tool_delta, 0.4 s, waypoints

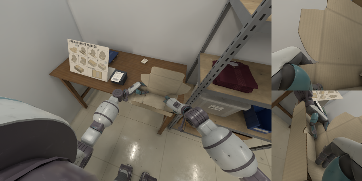R 267 698 373, 25 88 40, -66 -14 73, 77, tips 21 13 153, 30 110 155, 6 111 155. L 98 737 539, 85 53 0, -35 57 -74, 0, tips 26 -55 150, 29 -75 154, 7 -66 151. Base. Camera 756, 0 80 59, 100 0 0

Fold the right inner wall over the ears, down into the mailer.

R493509511485489475487t500515500i500501500m500501500 L496503505499500500500t498480490i500520493m499504498 B500500500
